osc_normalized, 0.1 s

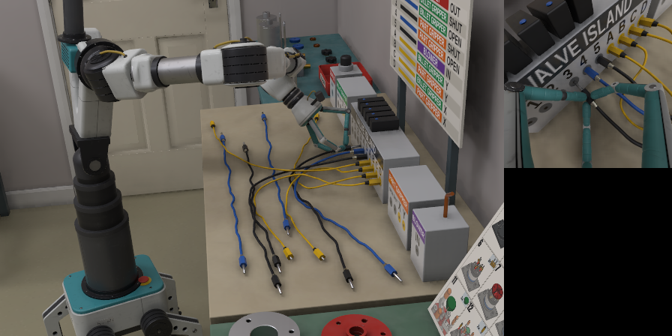R 648 -392 32, 50 -56 -66, -82 -6 -57, 11, tips 0 -9 166, 11 6 168, -13 4 168. Base. Camera -250 -1906 877, 33 83 -45, 91 -40 -6

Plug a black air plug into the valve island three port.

[0.017, -0.012, 0.013, -0.030, -0.007, 0.022, 1.00, 0.000, 0.000, 0.000, 0.000, 0.000, 0.000, 0.000, 0.000, 0.000, 0.000, 0.000, 0.000]
